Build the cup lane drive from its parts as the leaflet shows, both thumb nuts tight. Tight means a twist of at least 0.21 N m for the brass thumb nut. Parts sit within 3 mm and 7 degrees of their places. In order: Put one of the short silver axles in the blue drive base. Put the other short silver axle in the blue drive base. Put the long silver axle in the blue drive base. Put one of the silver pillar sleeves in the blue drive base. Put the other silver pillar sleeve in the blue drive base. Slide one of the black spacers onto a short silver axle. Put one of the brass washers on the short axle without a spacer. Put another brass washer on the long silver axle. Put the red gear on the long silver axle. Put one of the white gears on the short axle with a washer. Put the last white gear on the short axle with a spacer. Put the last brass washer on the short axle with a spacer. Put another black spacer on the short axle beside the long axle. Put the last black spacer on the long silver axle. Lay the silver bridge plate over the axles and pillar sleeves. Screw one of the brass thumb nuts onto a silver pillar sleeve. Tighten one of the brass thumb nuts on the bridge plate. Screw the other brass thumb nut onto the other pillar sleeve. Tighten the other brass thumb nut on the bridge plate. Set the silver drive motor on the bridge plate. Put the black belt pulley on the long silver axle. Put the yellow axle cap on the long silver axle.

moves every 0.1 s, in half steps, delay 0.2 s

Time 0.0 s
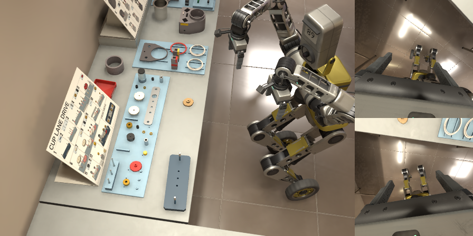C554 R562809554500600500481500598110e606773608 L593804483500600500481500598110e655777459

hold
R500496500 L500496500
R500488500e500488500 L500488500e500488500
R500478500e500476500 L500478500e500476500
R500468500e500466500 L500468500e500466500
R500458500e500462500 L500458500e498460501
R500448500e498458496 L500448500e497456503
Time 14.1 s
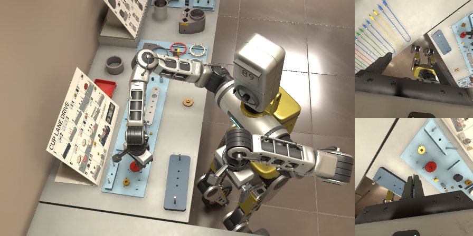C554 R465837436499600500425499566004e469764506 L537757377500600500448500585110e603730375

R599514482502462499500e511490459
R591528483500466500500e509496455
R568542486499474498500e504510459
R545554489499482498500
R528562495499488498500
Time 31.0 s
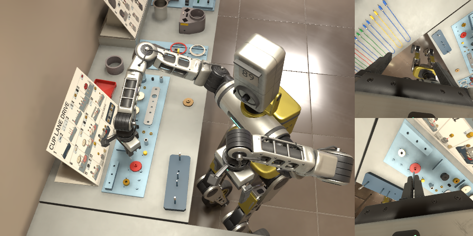C554 R456837450499600500429500570005e468768520 L537757377500600500448500585110e603730375

R601502492500460500500
R601502492501460497500
R598502491501462497500
R592508491499464498500
R582516493499468498500e501492462
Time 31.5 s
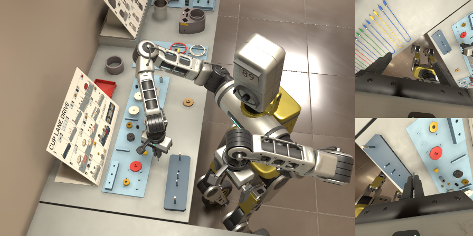C554 R482837448500600500409500542005e469765518 L537757377500600500448500585110e603730375

R563530495500476500500
R544542496500484500500
R523554499499490498500
R506560499
R500550500500500500500
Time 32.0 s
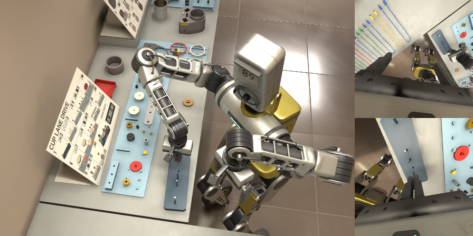C554 R499845447500600500402500520005e468764508 L537757377500600500448500585110e603730375

R498534501
R500516500
R500504500
hold
hold
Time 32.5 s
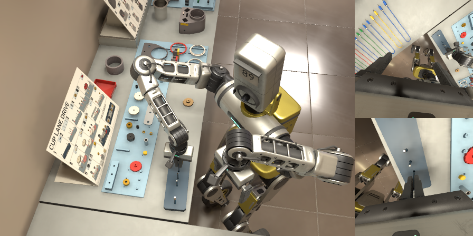C554 R500855447500600500402500519005e467770504 L537757377500600500448500585110e603730375

R500502500
R499504498
R497506499
R497508499
R500510500
R503510501
R500510500
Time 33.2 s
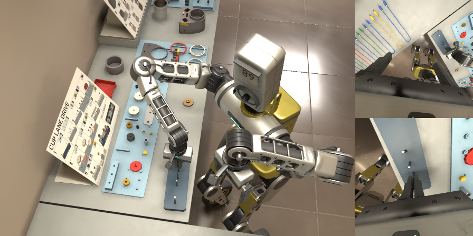C554 R499857447500600500402500519005e466771503 L537757377500600500448500585110e603730375

R500510500
R500510500e500502496
R500508500e502498495
R500506500
hold
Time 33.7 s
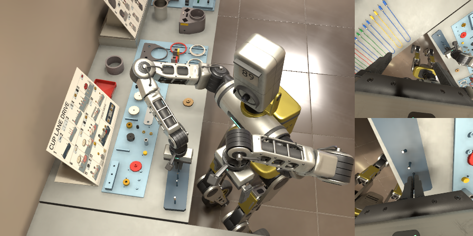C554 R499860447500600500402500519005e466772502 L537757377500600500448500585110e603730375

hold
R500500500500500500510
hold
hold
hold
hold
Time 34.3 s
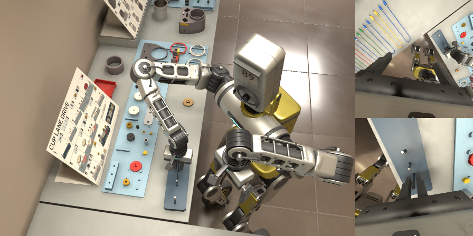C554 R499860447500600500402500519015e466772502 L537757377500600500448500585110e603730375

hold
hold
R500498500500500500516
R500480500
R498460501
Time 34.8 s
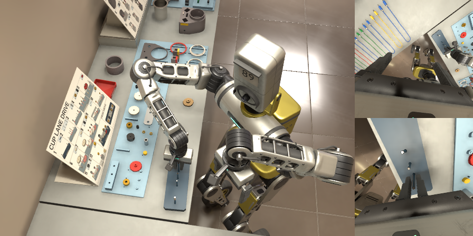C554 R499860447500600500402500519015e466772502 L537757377500600500448500585110e603730375

R492438508500504500500
R480426519500512500500
R457446542500526500500
R437476562502538499500e509496596
R428494572502544499500e513508601
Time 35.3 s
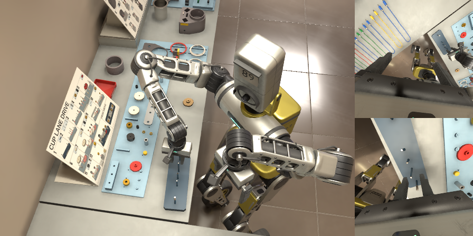C554 R497847449500600499403500523031e468766510 L537757377500600500448500585110e603730375

R427500573500544500500e518518599
R427502573500544500500e523524595
R428504570501544502500e525530583
R434514565501540502500e522546571
R442526557502534499500
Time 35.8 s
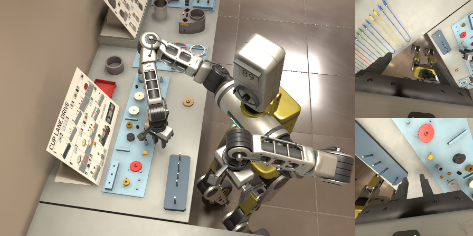C554 R478844468501600499420501559031e472770537 L537757377500600500448500585110e603730375

R455542543502526499500
R471550528501518502500e504538520
R485544515501510502500
R494534507
R498518501
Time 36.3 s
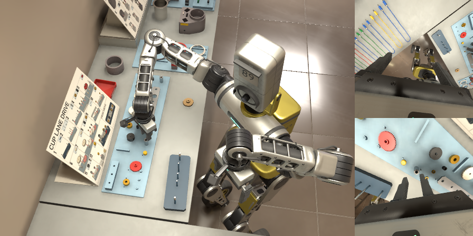C554 R464853481500600500440501580031e476781551 L537757377500600500448500585110e603730375

hold
hold
R502510499
R503524501
R501534502
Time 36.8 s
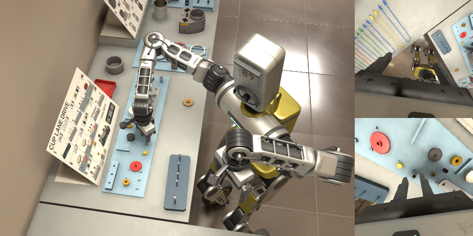C554 R464857482500600500441500581031e476783551 L537757377500600500448500585110e603730375

R500536500
R500530500
R500520500
hold
R500502500
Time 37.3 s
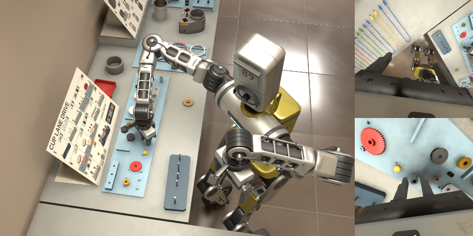C554 R464865482500600500441500581031e474785549 L537757377500600500448500585110e603730375

hold
hold
R500500500500500500469
hold
hold
hold
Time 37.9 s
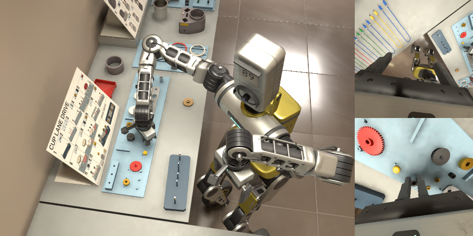C554 R464867482500600500441500581016e474786549 L537757377500600500448500585110e603730375

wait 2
R500480500
R502458499
R504432494
R507414482500496500500
R517420458502490499500
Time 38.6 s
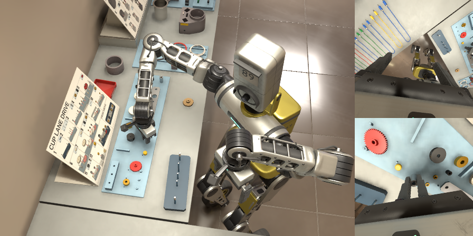C554 R464860482500600500441500581016e475785550 L537757377500600500448500585110e603730375

R529438435502486499500
R535462420500482500500
R539484409500478500500
R542496406499478498500e473474401
R540500405497480499500e481478399
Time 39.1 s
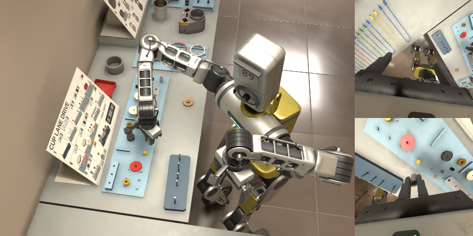C554 R471843466500600500432499573016e471777540 L537757377500600500448500585110e603730375

R541500407498478501500e486488397
R542500406500478500500e493492397
R541500407500478500500e500496398
R541500407497478499500e508500401
R541500407497478499500
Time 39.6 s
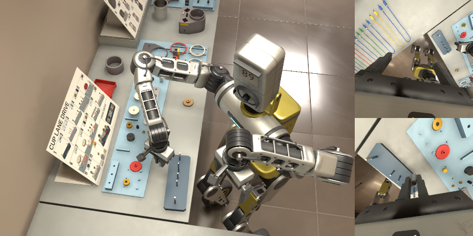C554 R482843440500600501418499557016e466772511 L537757377500600500448500585110e603730375

R539502409498480501500
R537506414498480501500
R532510428500482500500
R521516452500488500500
R511520474
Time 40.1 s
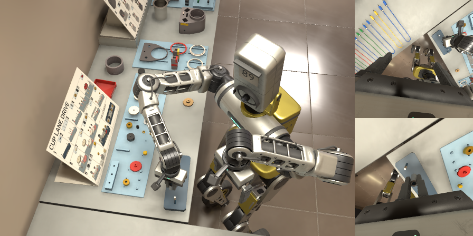C554 R493844415500600500408500539016e470774484 L537757377500600500448500585110e603730375

R502514490498498501500
R499504498
hold
hold
hold
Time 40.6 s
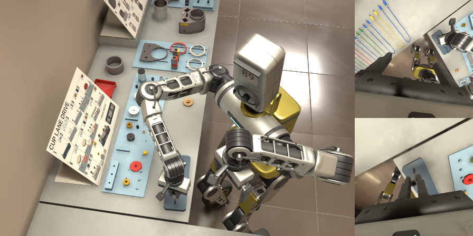C554 R496847410500600500407500536016e473776477 L537757377500600500448500585110e603730375

hold
R499504503
R499508503
R500510500
R500510500
R500510500
R500510500
R500510500
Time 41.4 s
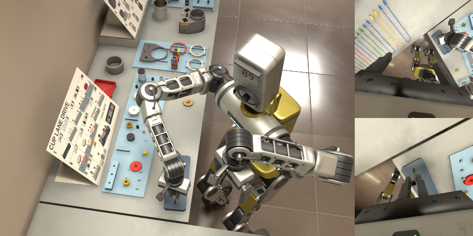C554 R496849410500600500407500536016e473777477 L537757377500600500448500585110e603730375

R500510500
R500510500
R500510500
R500510500
R500510500
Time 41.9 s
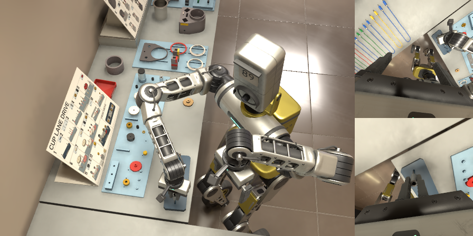C554 R496852410500600500407500536016e473779476 L537757377500600500448500585110e603730375

R500510500
R500510500
R500508500
R500508500
R500510500
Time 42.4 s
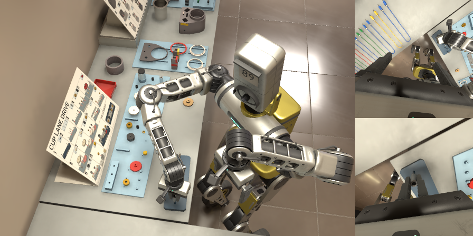C554 R496855410500600500407500536016e472781476 L537757377500600500448500585110e603730375

R500510500
R500510500e503496497
R500510500e501502497
R500510500e499508498
R500510500e501502497
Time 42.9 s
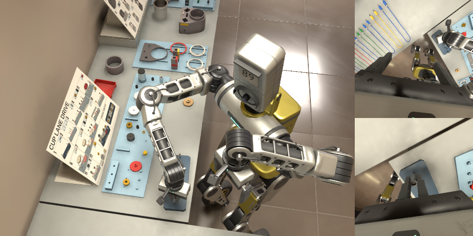C554 R496858410500600500407500536016e473782475 L537757377500600500448500585110e603730375

R500510500
R500510500
R500510500
R500510500
R500510500
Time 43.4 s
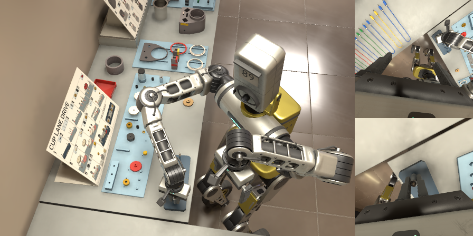C554 R496860410500600500407500536016e473782475 L537757377500600500448500585110e603730375

R500510500
R500510500
R500508500
hold
hold
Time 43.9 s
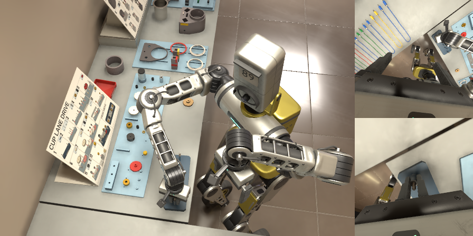C554 R496863410500600500407500536016e473784474 L537757377500600500448500585110e603730375

R500500500500500500511
hold
hold
hold
hold
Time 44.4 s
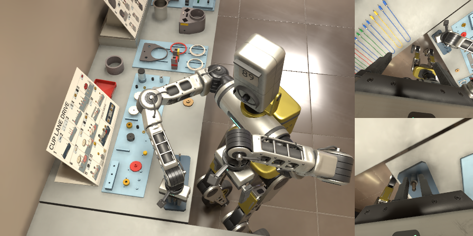C554 R496864410500600500407500536027e473784474 L537757377500600500448500585110e603730375

hold
R500480500500500500504
R498456501
R498430505500504500500
R497418519500508500500
R491434550500522500500
R483462581502538499500
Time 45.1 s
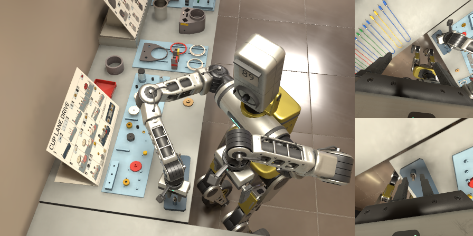C554 R495852411500600500407500538031e472780476 L537757377500600500448500585110e603730375

R481484597501546497500e477474593
R480496602500546500500e482478599
R481500604500546500500e487488601
R481500604502548499500e493494605
R479500603502548499500e502498606
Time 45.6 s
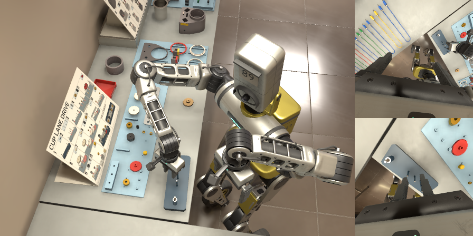C554 R490844438500600499430500572031e467770504 L537757377500600500448500585110e603730375

R479502603502546499500e509504612
R481502604502546499500
R483500603502548499500
R483500603500548500500
R484500605503546501500
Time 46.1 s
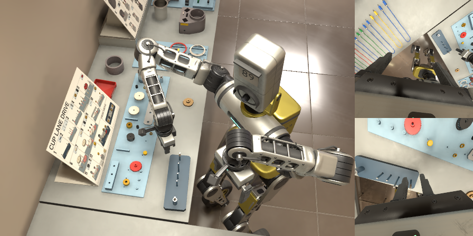C554 R485844464500600499465501594031e468771529 L537757377500600500448500585110e603730375

R486500604503546501500
R486500604502546499500
R488502605502546499500
R490502604503548501500
R490500604503548501500
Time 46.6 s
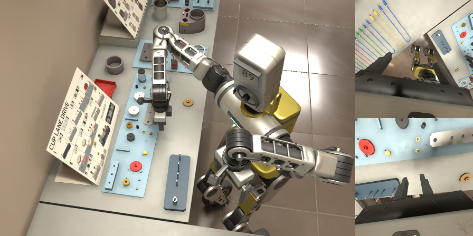C554 R482844492501600499509501600031e484784562 L537757377500600500448500585110e603730375

R491500606502546499500
R493500605502546499500
R495502606502548499500e608532530
R496502608502548499500e606502524
R496500608503546501500e599480518
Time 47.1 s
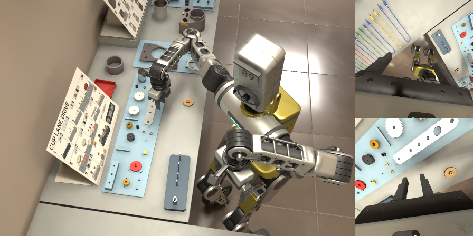C554 R480844521500600498552501585031e514805580 L537757377500600500448500585110e603730375

R498500607503546501500e587464511
R498498607502548499500e574464505
R497500606502546499500e564468501
R496502604503546501500e551474498
R498512597503542501500
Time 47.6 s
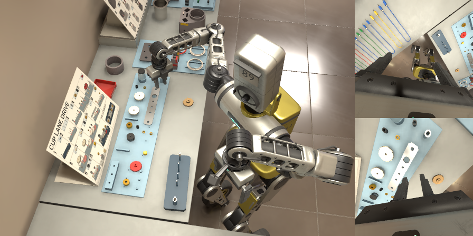C554 R479845553500600499587500550031e544799584 L537757377500600500448500585110e603730375

R499524585502538499500
R500538565502528499500
R499548544500520500500
R499544522501510502500e504512498
R499532509501504502500e504514498
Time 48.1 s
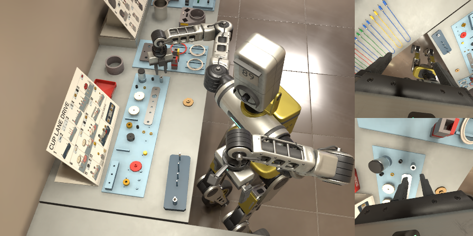C554 R479853574500600499598500520031e550797583 L537757377500600500448500585110e603729375

R499518503
hold
hold
hold
R498510501
R498522501502498499500
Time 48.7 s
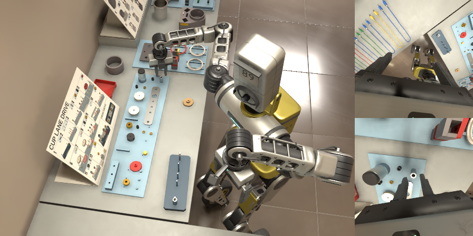C554 R479857575500600500598500518031e551799583 L537757377500600500448500585110e603730375

R498532501
R500536500
R500530500
R500520500
R500510500e497508499
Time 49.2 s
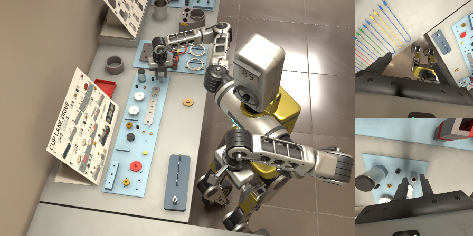C554 R479864575500600500598500519031e550799583 L537757377500600500448500585110e603730375

hold
hold
hold
hold
R500500500500500500469
hold
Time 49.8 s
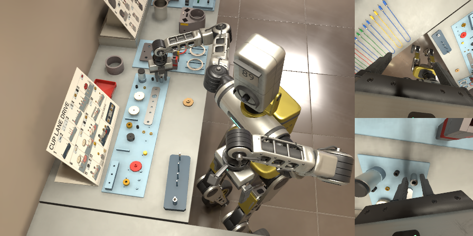C554 R479866575500600500598500519031e549800583 L537757377500600500448500585110e603730375

hold
hold
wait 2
R500478500
R499452498
R501426491e504490500
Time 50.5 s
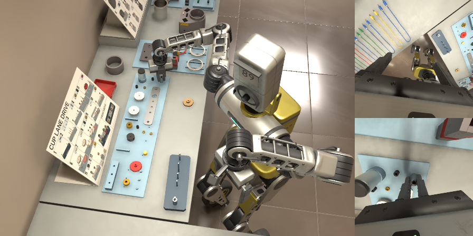C554 R479866575500600500598500519016e549800583 L537757377500600500448500585110e603730375

R499408478500502500500e498490501
R497412453e484488503
R495430426499504498500e467488505
R493460407499506498500e457494505
R494484394e448496505
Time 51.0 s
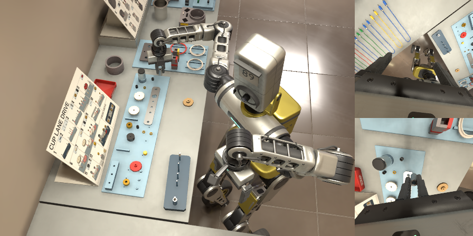C554 R478845567499600501598500518016e549797584 L537757377500600500448500585110e603730375

R494496389500504500500e435496502
R494500389498506501500e425496497
R499500390498506501500e422492496
R503500390497506499500e410492488
R507500390500506500500e403490483
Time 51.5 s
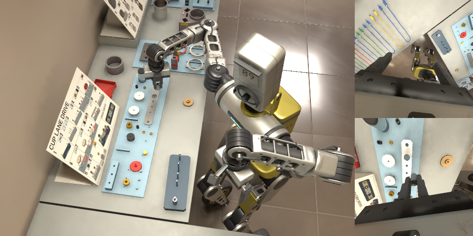C554 R477841538500600501599500513016e533795584 L537757377500600500448500585110e603729375

R515500392500506500500e399494472
R521500391498506501500
R526500393497506499500
R531500395497506499500
R534500396500506500500
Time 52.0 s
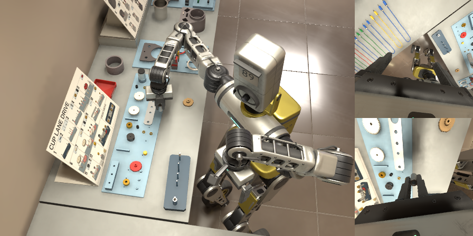C554 R481841508500600501600500508016e505793577 L537757377500600500448500585110e603730375

R541500398500506500500
R544500401497506499500e411486393
R547500402497506499500e422482383
R545502402500506500500e431490373
R540510411500504500500e449500380
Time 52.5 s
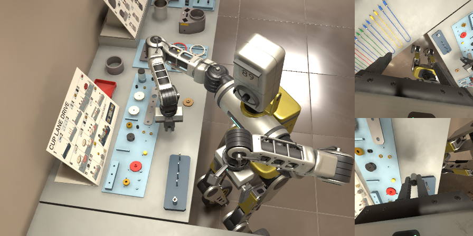C554 R492841480500600501600500502016e476790553 L537757377500600500448500585110e603730375

R534520427498504501500e469506398
R522526454e484512437
R510528478497502499500e495510474
R503518492e499510492
Re501502497
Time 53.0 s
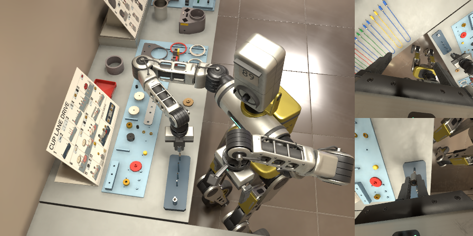C554 R501846461500600500600500499016e464790523 L537757377500600500448500585110e603729375

hold
hold
hold
hold
hold
hold
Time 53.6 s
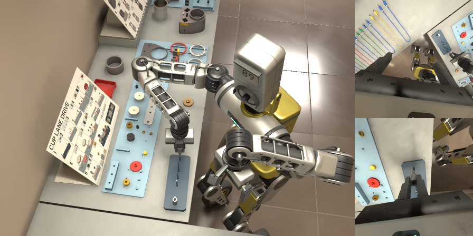C554 R501847460500600500600500498016e464790522 L537757377500600500448500585110e603730375

R500504500
R501506502
R501508502
R500510500
R500510500
R500510500
R500510500
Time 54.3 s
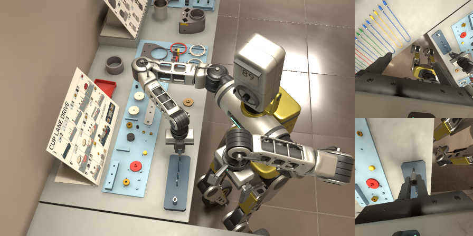C554 R501849460500600500600500498016e464792522 L537757377500600500448500585110e603730375

R500510500
R500510500
R500510500
R500510500
R500510500
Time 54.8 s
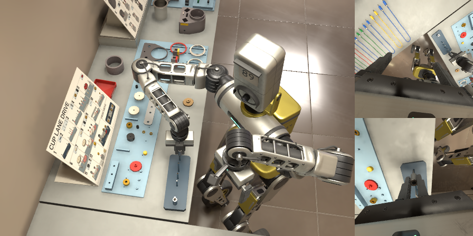C554 R501852460500600500600500498016e464793522 L537757377500600500448500585110e603730375

R500510500
R500510500
R500508500
R500508500
R500510500
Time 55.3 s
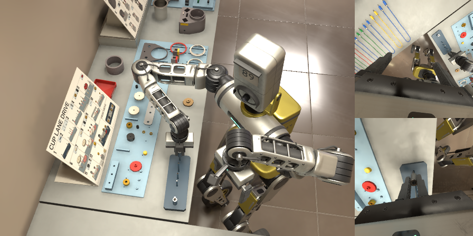C554 R501855460500600500600500498016e464795522 L537757377500600500448500585110e603730375

R500510500
R500510500
R500510500
R500510500
R500510500
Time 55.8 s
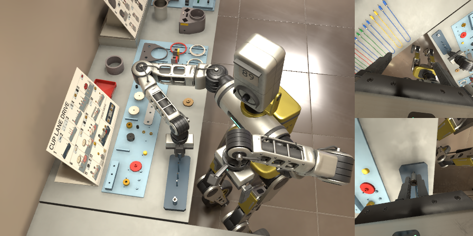C554 R501857460500600500600500498016e464797522 L537757377500600500448500585110e603730375

R500510500
R500510500
R500510500
R500510500
R500510500
